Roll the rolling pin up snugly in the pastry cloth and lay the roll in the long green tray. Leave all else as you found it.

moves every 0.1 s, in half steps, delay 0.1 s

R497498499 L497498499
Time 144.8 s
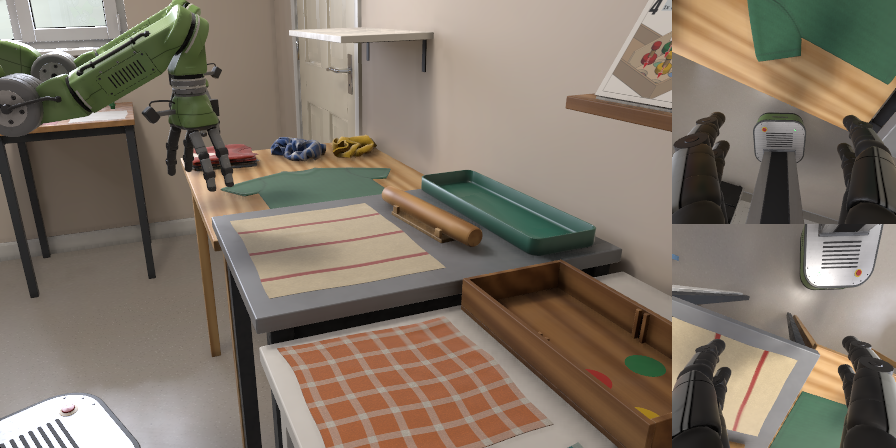C521 R433573509500600500432500573126t518426647i518574647m482574647r482426647e362537495 L409569602500600500568500427126t518574647i518426647m482426647r482574647e340533581

hold
Re505508501
hold
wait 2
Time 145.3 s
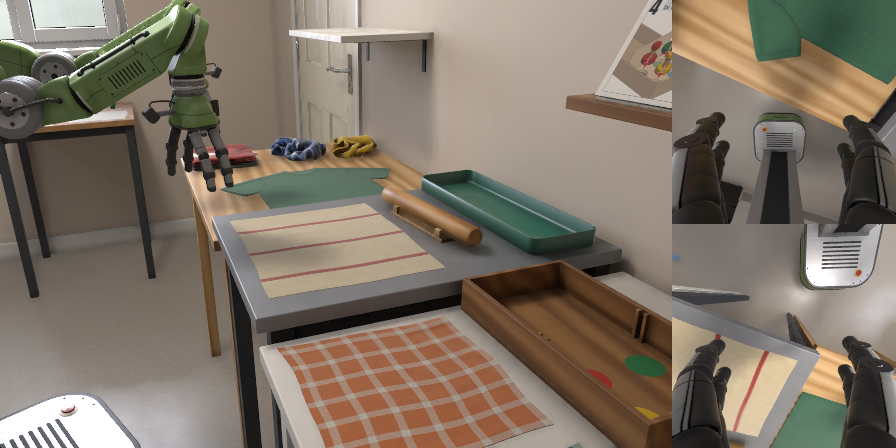C521 R433573509500600500432500573126t518426647i518574647m482574647r482426647e362538495 L409569602500600500568500427126t518574647i518426647m482426647r482574647e340533581

hold
B501498499
B504493495
B509485490
B514476484
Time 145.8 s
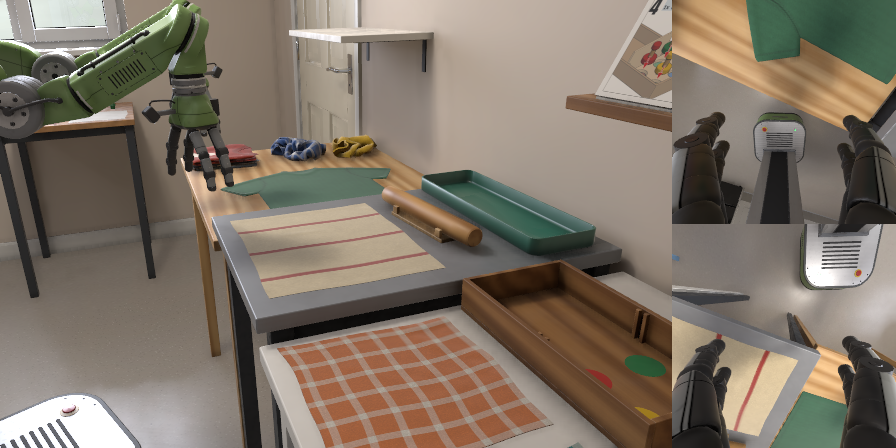C521 R434573508500600500432500573126t518426647i518574647m482574647r482426647e363538494 L410568601500600500568500427126t518574647i518426647m482426647r482574647e342533581

B518467479
B522459473
B526453469
B529447465
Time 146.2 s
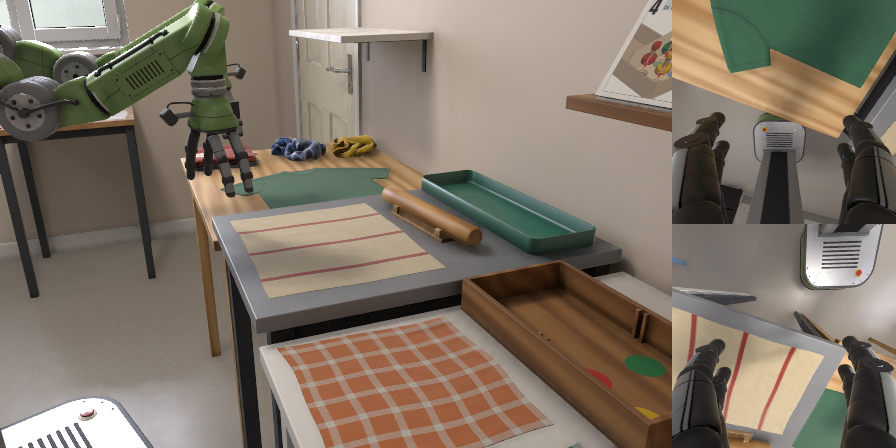C521 R447573497500600500436500577126t518426647i518574647m482574647r482426647e376538487 L428568591500600500564500423126t518574647i518426647m482426647r482574647e359533574

B531443463
B532439460
B533437458
B534436458
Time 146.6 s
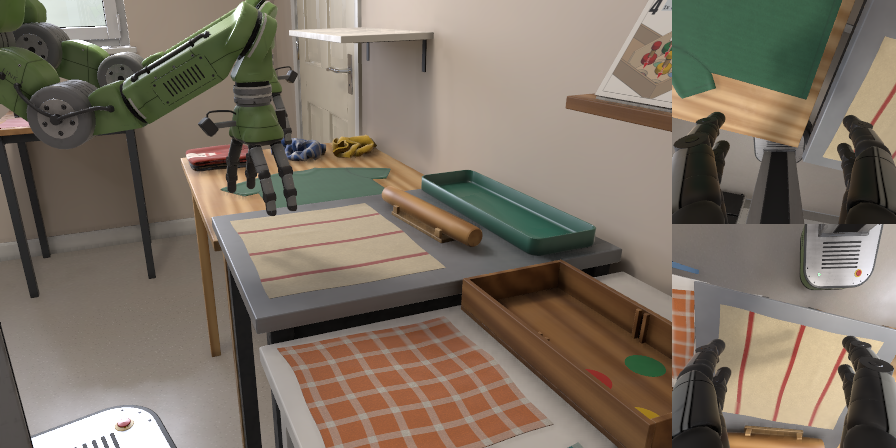C521 R469573473500600500445500584126t518426647i518574647m482574647r482426647e397538471 L461568568500600500555500417126t518574647i518426647m482426647r482574647e390533560

B534436458
B533438459
B531442462
B529446465
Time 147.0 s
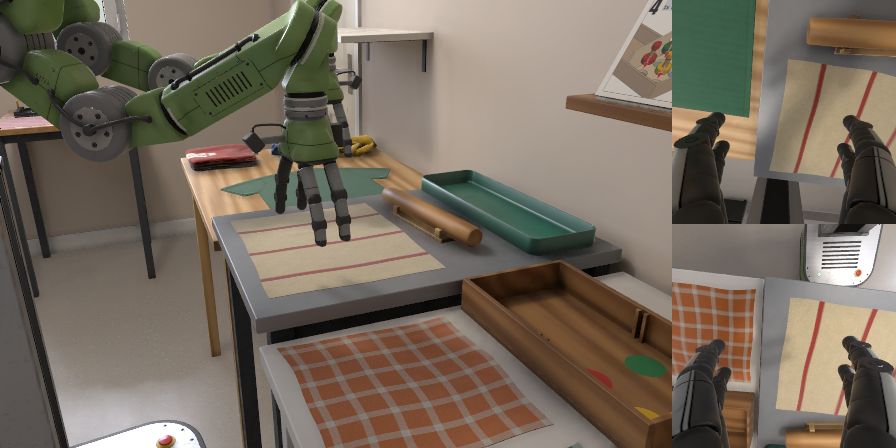C521 R488573447500600500454500589126t518426647i518574647m482574647r482426647e418538450 L491569542500600500546500411126t518574647i518426647m482426647r482574647e422533539

B526451468
B523458472
B519466477
B515473483
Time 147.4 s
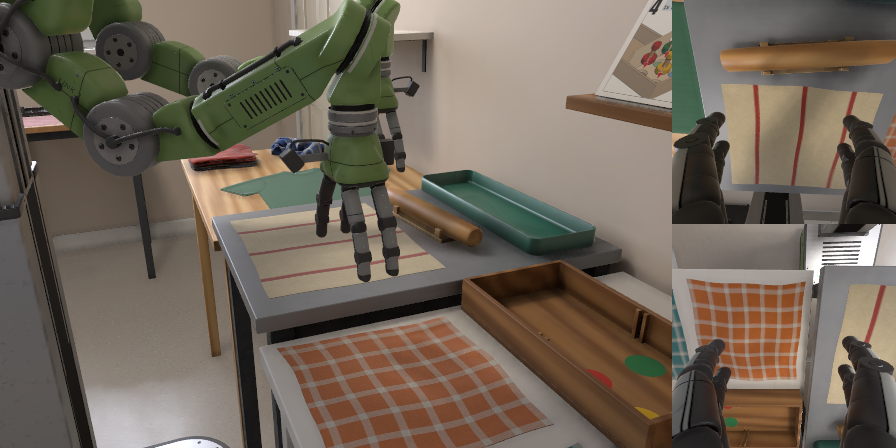C521 R505574418500600500464500593126t518426647i518574647m482574647r482426647e433538432 L518569513500600500536500407126t518574647i518426647m482426647r482574647e445533520

L494498506 B510482488
B505491494
hold
hold
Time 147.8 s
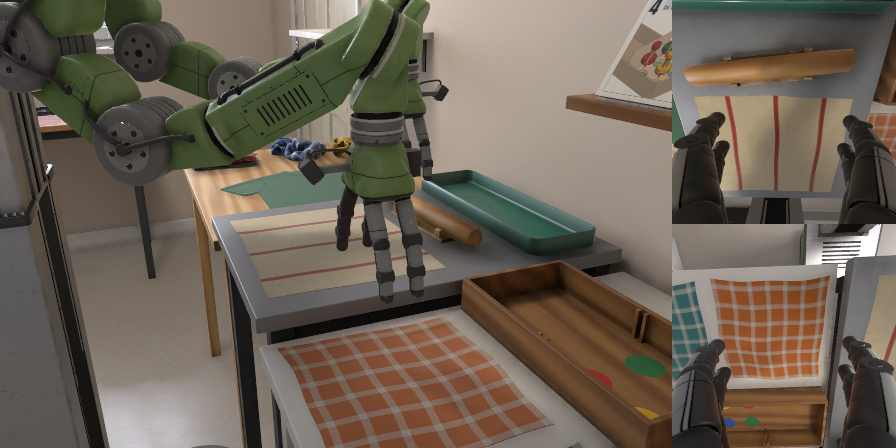C521 R510574408500600500468500595126t518426647i518574647m482574647r482426647e439538425 L527569502499600500532501405126t518574647i518426647m482426647r482574647e454533512

hold
hold
hold
hold
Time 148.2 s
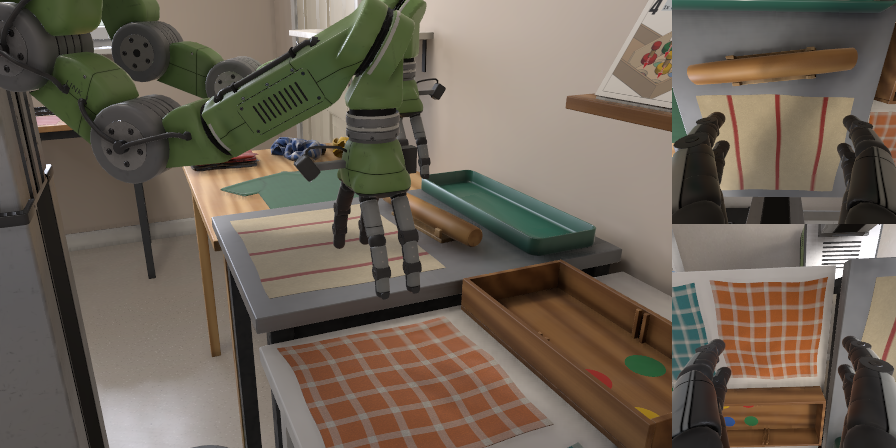C521 R509573409500600500468500595126t518426647i518574647m482574647r482426647e439538425 L525568503500600500532500405126t518574647i518426647m482426647r482574647e454533512

hold
hold
hold
R507500519500492500500t500504500i500496500m500496500r500504500 L499500505499490498500t500496500i500504500m500504500r500496500
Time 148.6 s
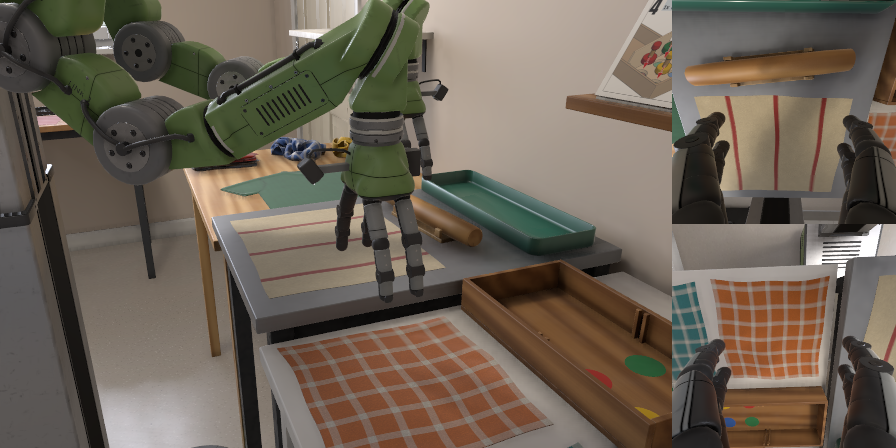C521 R510573408500600500468500595126t518426647i518574647m482574647r482426647e439538425 L526569502500600500532500405126t518574647i518426647m482426647r482574647e455533512

R520504537500480500500t500509500i500491500m500491500r500509500e513494502 L504502507497478499500t500490500i500510500m500510500r500490500
R534510564500462500500t500512500i500489500m500489500r500511500e518488503 L510506513497460499500t500488500i500512500m500512500r500488500e505498509
R538516587500446500500t500510500i500489500m500489500r500511500e520486507 L515510517496444498500t500490500i500511500m500511500r500489500e503494510
R529520599499436498500t500507500i500489500m500489500r500511500e515496510 L517514520495434496500t500493500i500511500m500511500r500489500e502502511
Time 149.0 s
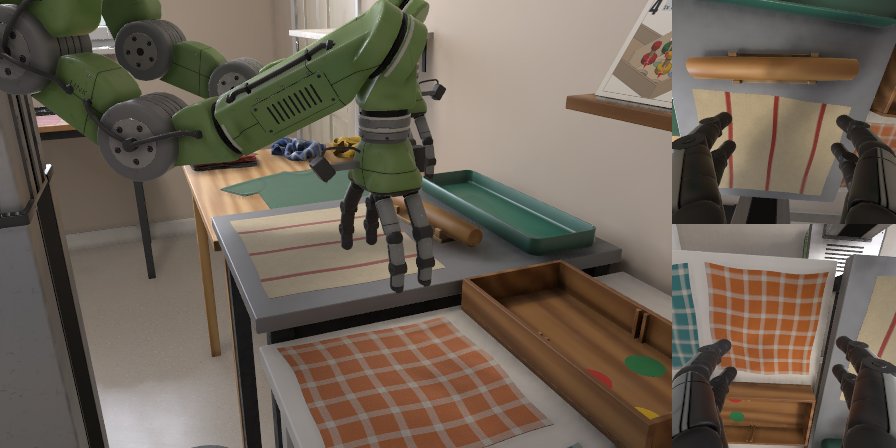C521 R514574415499600500455500589113t518435647i518565647m482565647r482435647e442537425 L527569504500600499547499411113t518564647i518436647m482436647r482564647e455534513

R511522601501432497500t500505500i500489500m500489500r500511500e507504512 L515516521494428494500t500495500i500511500m500511500r500489500e503514510
R488522593502432499500t500505500i500489500m500489500r500511500 L515516521496428493500t500495500i500511500m500511500r500489500e502516511
R469524584502432499500t500506500i500489500m500489500r500511500 L515516521499428494500t500494500i500511500m500511500r500489500
R446526577502432499500t500507500i500489500m500489500r500511500 L517518520499428494500t500493500i500511500m500511500r500489500
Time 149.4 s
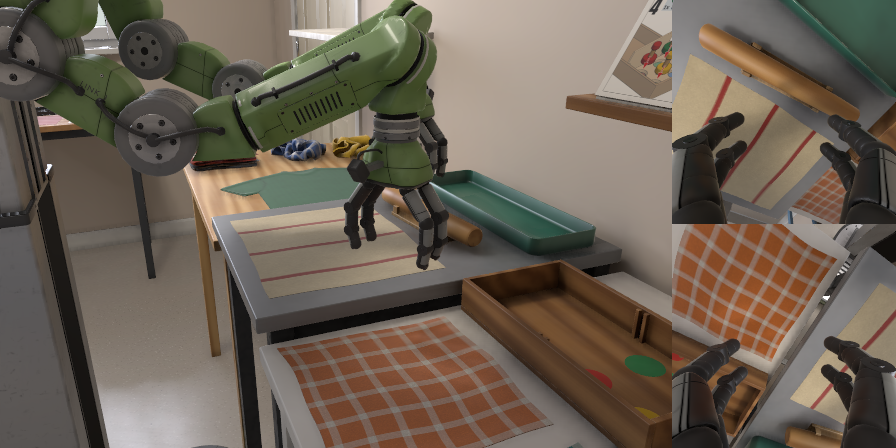C521 R517579435499600499419500559091t518444647i518551647m482551647r482449647e443536427 L531573508504600497583495444091t518556647i518449647m482449647r482551647e456535515

R426530567502434499500t500508500i500489500m500489500r500511500 L517520520498428492500t500492500i500511500m500511500r500489500
R403532560503434501500t500509500i500489500m500489500r500511500 L516522519498428492500t500491500i500505500m500505500r500495500
R385534553503434501500t500509500i500489500m500489500r500511500 L516524519499428494500t500491500i500504500m500504500r500496500
R368534544501434502500t500509500i500495500m500495500r500505500e410514447 L516524519500430493500t500491500e503502501
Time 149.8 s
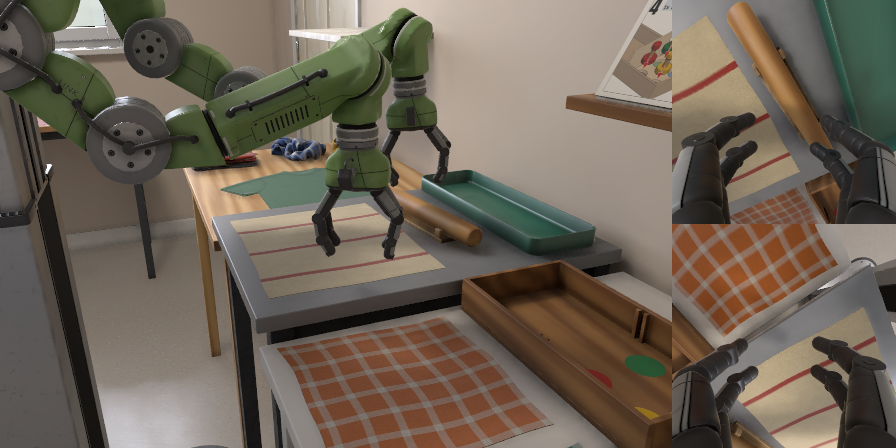C521 R506585448500600499402501521071t518452647i518540647m482540647r482460647e431538425 L535577512509600499599491486071t518548647i518460647m482460647r482540647e456539516

R360534535500438500500t500510500i500495500m500495500r500505500 L515524517501434495500t500496499i500512498m500512498r500488498
R383528523501454502500t500504499i500498499m500498499r500502499e443530436 L512518512501450495500t500499500i500501500m500501500r500499500e502496499
R417518513501470502500t500507499i500486497m500486497r500514497 L508510509502466496500t500499500
R459508506501486502500t500502500i500499500m500499500r500501500 L503504505501484497500
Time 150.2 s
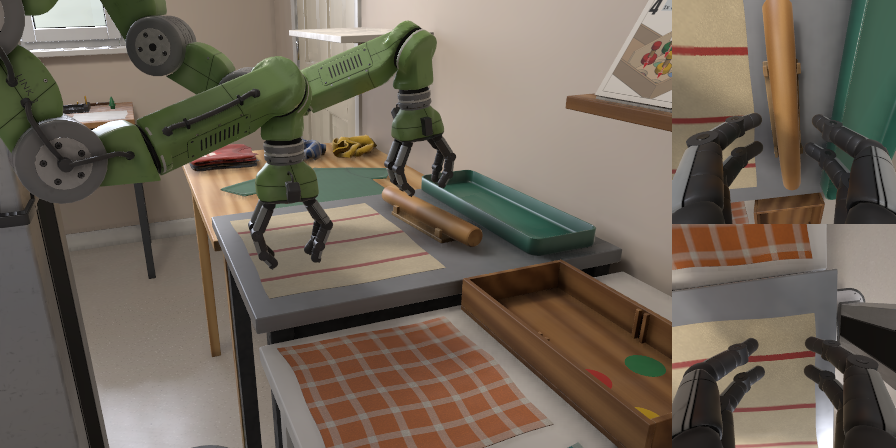C521 R480591457501600499403501476051t518464647i518532647m482532647r482468647e415542412 L539582515512599504594488533055t518539646i518467646m482467646r482533646e457538517

Rt500505500 L501500502
hold
Rt500502500
R497500502
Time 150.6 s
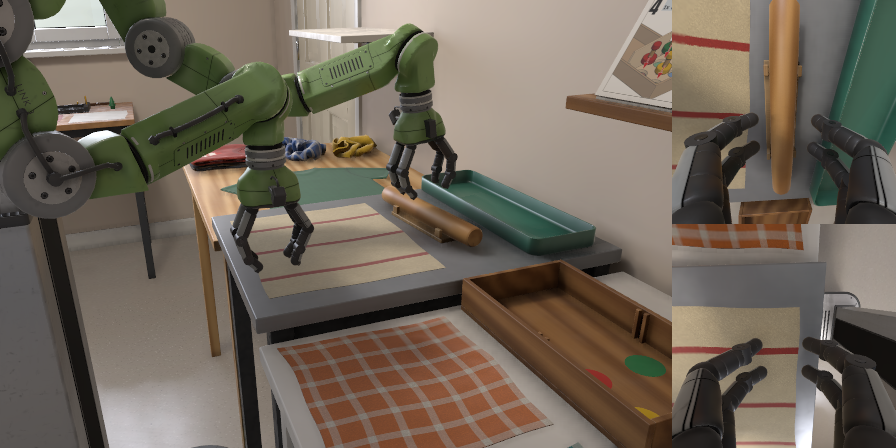C521 R472593458501600499406500467044t518469646i518529647m482529647r482471647e413543409 L540583516513599506589486543058t518538647i518463647m482463647r482537647e457538516

hold
L496498500
L496498500
hold
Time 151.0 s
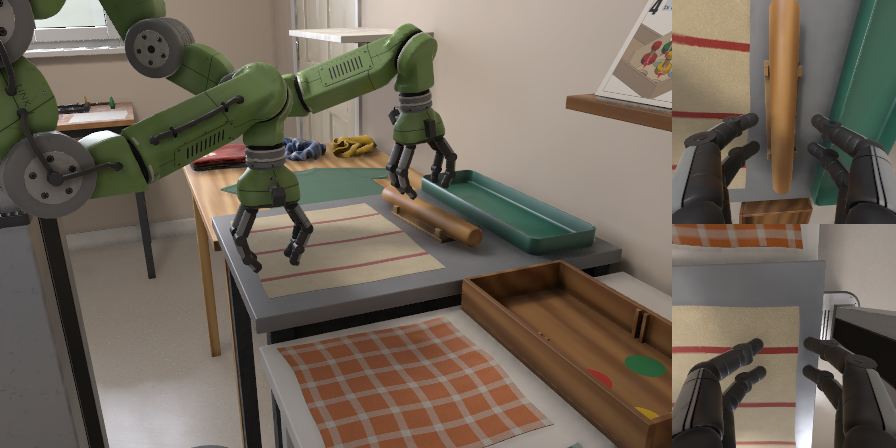C521 R472593458500600500406500467044t518470646i518530647m482530647r482470647e414543409 L539583516513599506589486543058t518538647i518463647m482463647r482537647e456539516

hold
L500522500
L503548498
L503556498
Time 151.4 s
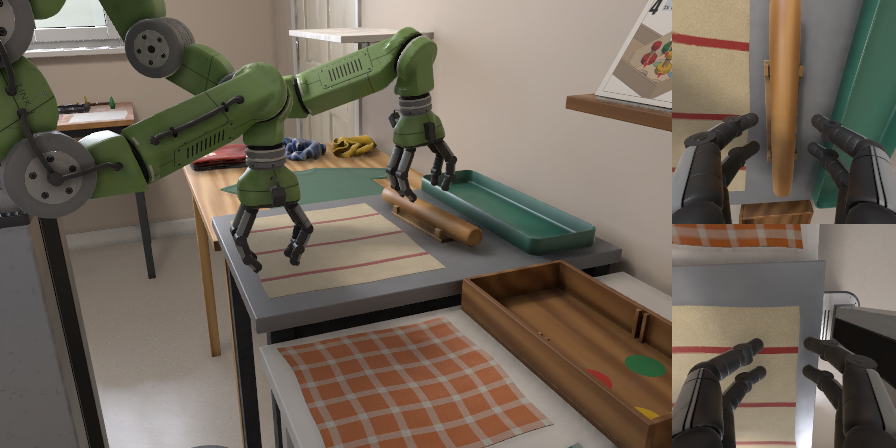C521 R472593458500600500406500467044t518470646i518530647m482530647r482470647e414543409 L539586516513599506589486543058t518538647i518463647m482463647r482537647e456539516

L504548500
L503540501
L501534502500500500500
L501518502
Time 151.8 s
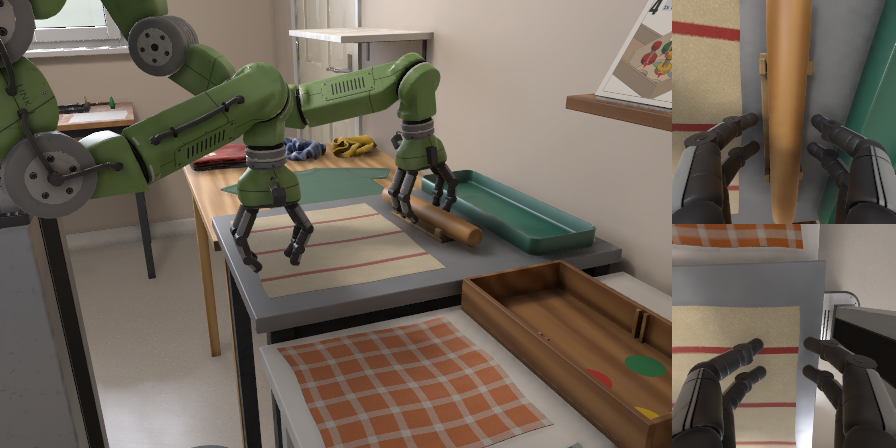C521 R472593458500600500406500467044t518470646i518530647m482530647r482470647e414543409 L541596516512599506590486542058t518538647i518463647m482463647r482537647e456541516

hold
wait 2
Lt500495500i500505500m500505500r500495500
hold
Lt500495500i500505500m500505500r500495500
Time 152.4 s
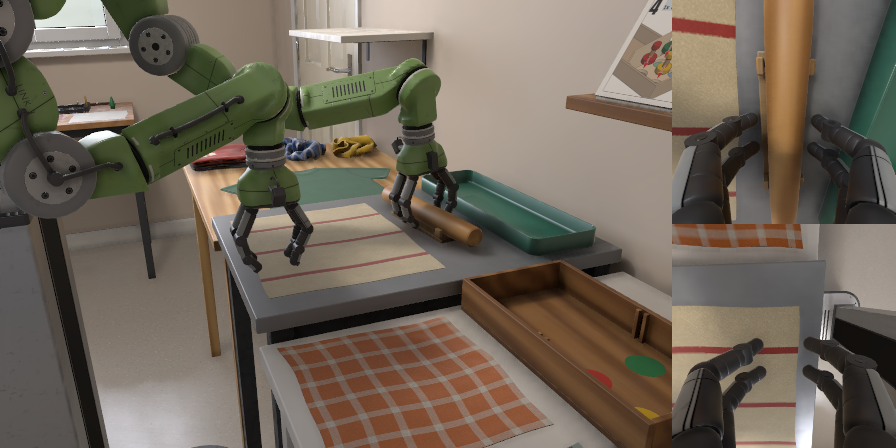C521 R472593458500600500406500467044t518470646i518530647m482530647r482470647e414543409 L541598516512599506590486542056t518537647i518464647m482464647r482536647e456541516

Lt500495500i500505500m500505500r500495500
Lt500495500i500506500m500506500r500494500
Lt500495500i500506500m500506500r500494500
Lt500494500i500506500m500506500r500494500
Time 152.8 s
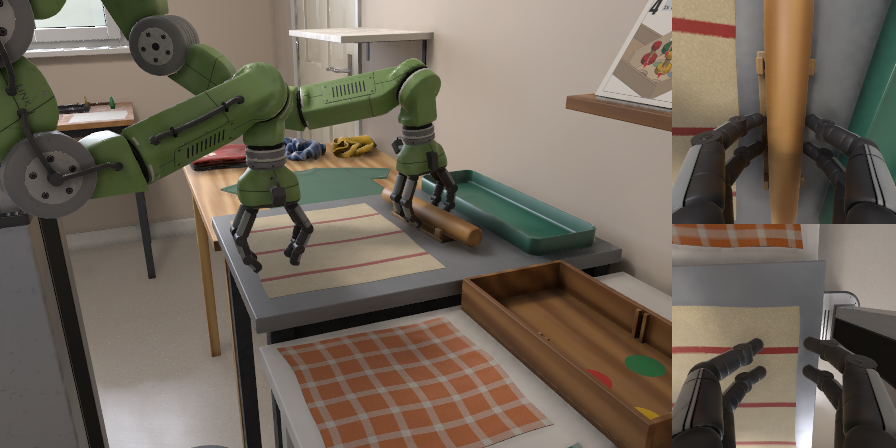C521 R472593458500600500406500467044t518470646i518530647m482530647r482470647e414543409 L541598516512599506590486542043t518530647i518471647m482471647r482529647e456541516

Lt500494500i500501500m500506500r500499500
Lt500494500m500506500
Lt500497498i500506498m500505498r500494498
Lt500490496i500516495m500515495r500484495
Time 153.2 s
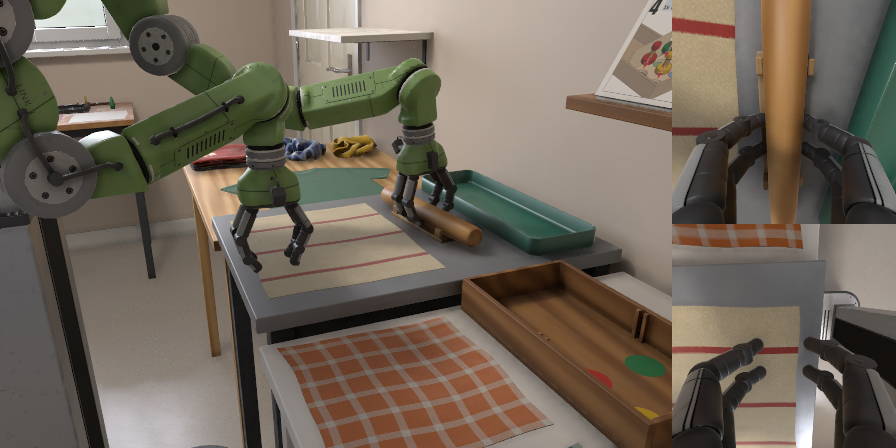C521 R472593458500600500406500467044t518470646i518530647m482530647r482470647e414543409 L541598516512599506590486542035t518524647i518474647m482476647r482527647e456541516

Lt500484494i500524491m500524490r500476491
Lt500483494i500525491m500526490r500474491
hold
Lr500476491
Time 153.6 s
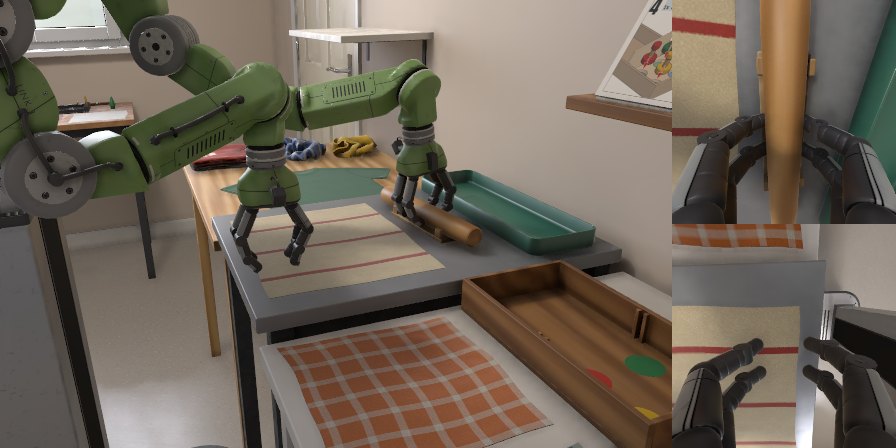C521 R472593458500600500406500467044t518470646i518530647m482530647r482470647e414543409 L541598516512599506590487542029t518523646i518477646m482478646r482524646e456541516

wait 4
L498496501
hold
hold
L493472500
L484450496
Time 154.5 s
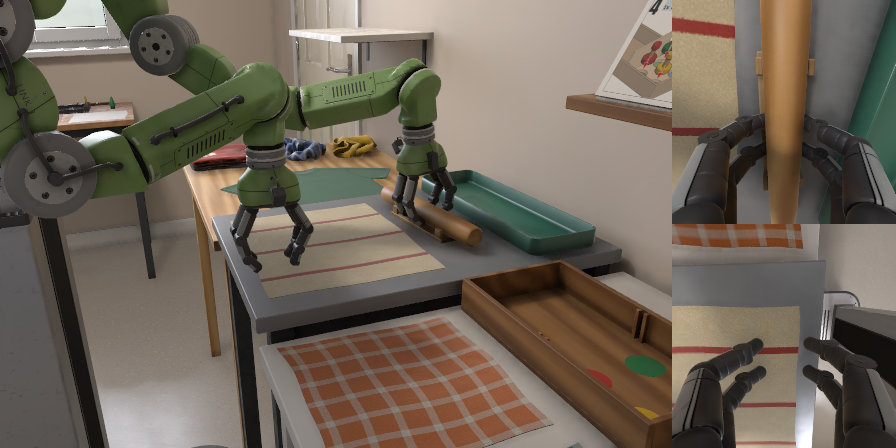C521 R472593458500600500406500467044t518470646i518530647m482530647r482470647e414543409 L541598516512599506590486542029t518523646i518477646m482478646r482524646e456541516

L469446488
L449460481499502503500
L428478473499504505500
L409492466497506507500
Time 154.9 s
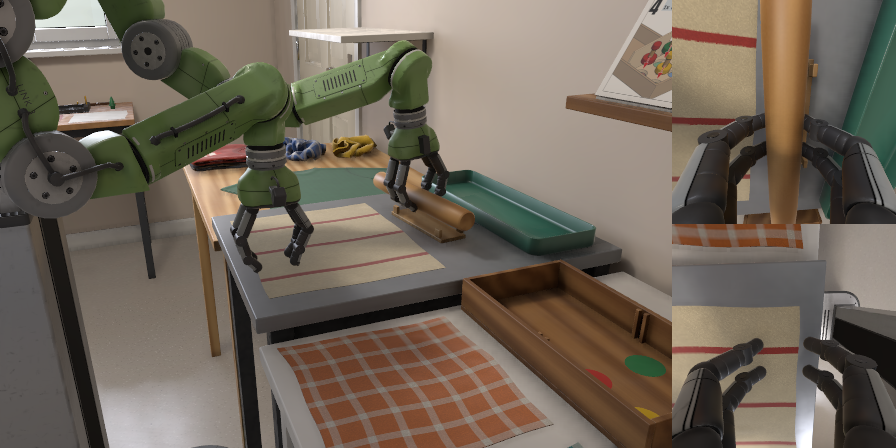C521 R472593458500600500406500467044t518470646i518530647m482530647r482470647e414543409 L535589514512599506590486542029t518523646i518478646m482478646r482524646e452542516

L397502461498508508500
L394504459498508508500
L394504459498506508500
L396506459498506508500
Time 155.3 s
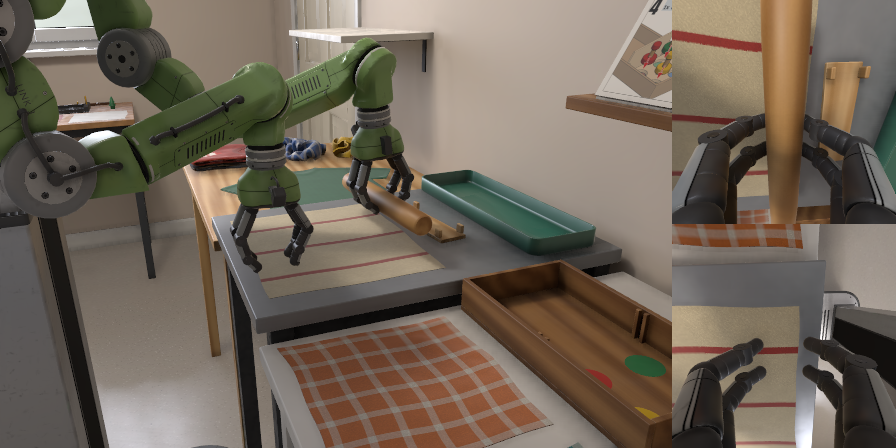C521 R472593458500600500406500467044t518470646i518530647m482530647r482470647e414543409 L516588506509600504592490538029t518523646i518478646m482478646r482524646e437549514

L407510465498506508500
L419516469496506509500
L437522477
L455530483497502507500
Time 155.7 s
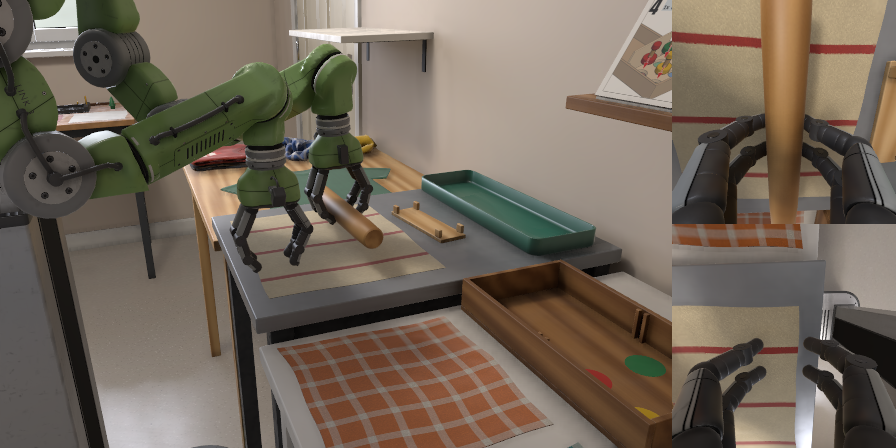C521 R472593458500600500406500467044t518470646i518530647m482530647r482470647e414543409 L497591499504600502594495534029t518523646i518478646m482478646r482524646e423552514

L469536488497500507500
L480536493499500505500
L489524497
L495508499
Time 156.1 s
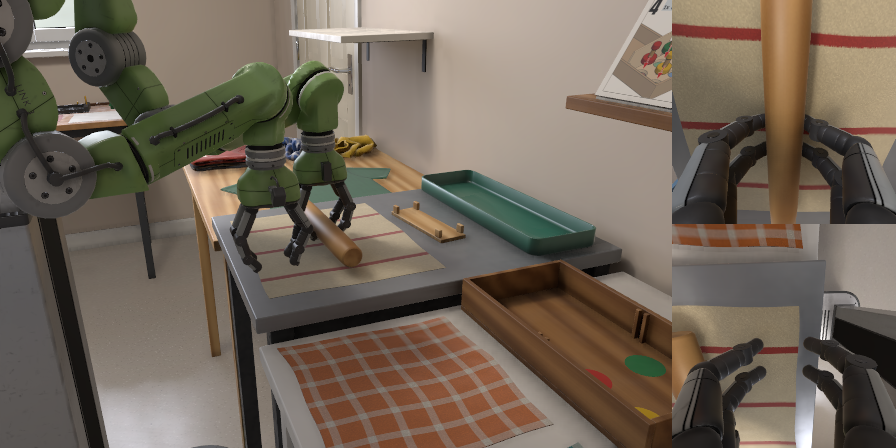C521 R472593458500600500406500467044t518470646i518530647m482530647r482470647e414543409 L490598496501600500594499534029t518523646i518478646m482478646r482524646e418555515

hold
hold
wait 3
L498500501
hold
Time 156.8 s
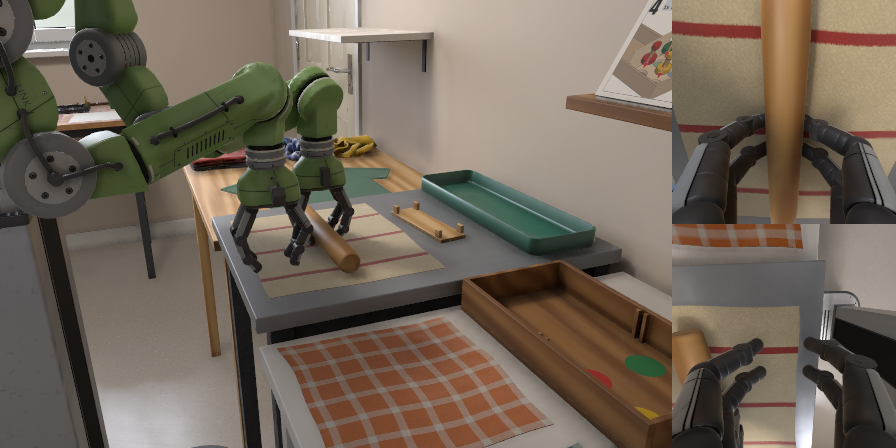C521 R472593458500600500406500467044t518470646i518530647m482530647r482470647e414543409 L490599496500600500594500534029t518523646i518478646m482478646r482524646e417556515

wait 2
Lt500492498i500512497m500513496r500487497
Lt500501500i500501500m500501500r500499500
Li500499500m500499500r500501500
L498496501t500501500i500499500m500499500r500501500
L498490501t500501500i500498500m500499500r500501500
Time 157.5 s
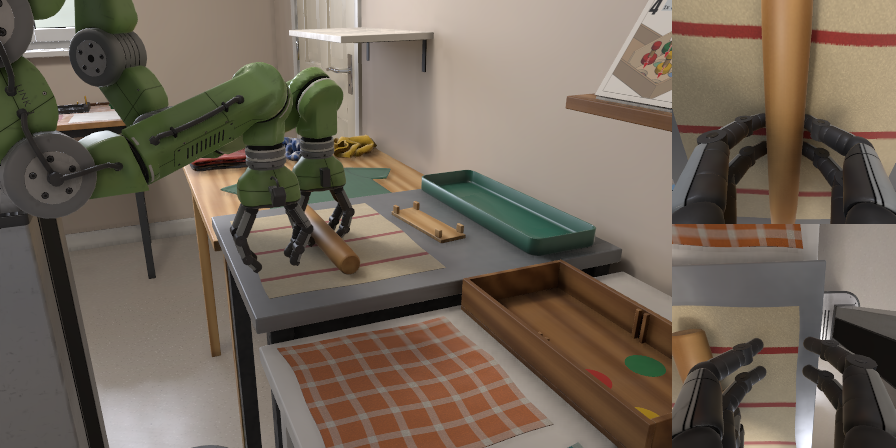C521 R472593458500600500406500467044t518470646i518530647m482530647r482470647e414543409 L490599496500600500594500534033t518525646i518476646m482476647r482526647e417556515

L497484502t500502500i500498500m500498500r500502500
L492466507t500504499i500496499m500495499r500504499
L488452514t500504500i500496500m500494500r500503500
L470454527m500496500
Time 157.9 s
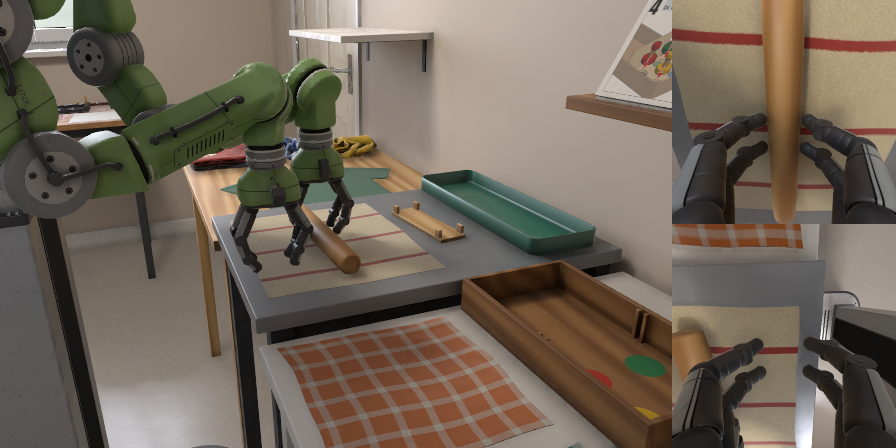C521 R472593458500600500406500467044t518470646i518530647m482530647r482470647e414543409 L489594497501600500594499534040t518528646i518472646m482472646r482529646e417555515

L449468540t500501500m500499500
L427486553
R498500501 L416500558
R500504500 L409512554
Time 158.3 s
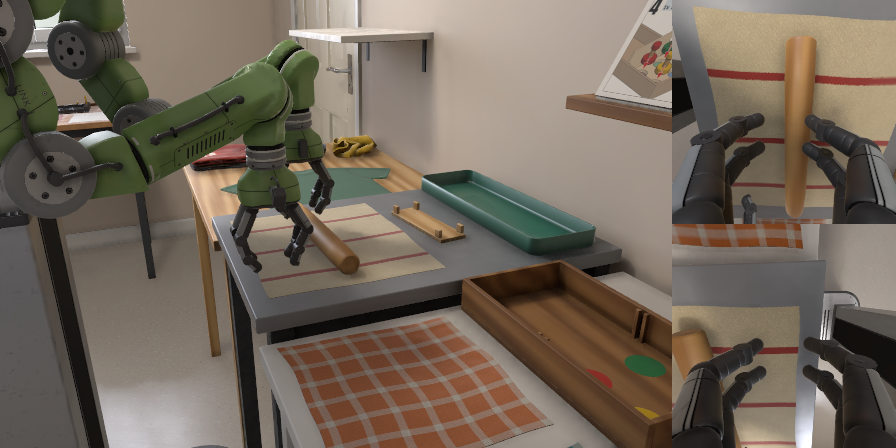C521 R472593458500600500406500467044t518470646i518530647m482530647r482470647e414543409 L478589506501600500594499534044t518530646i518470647m482470647r482530647e408552518

R502508499 L412520543
R502512499 L417532533
R504516500503500501500 L426538524
R504520500 L444538515
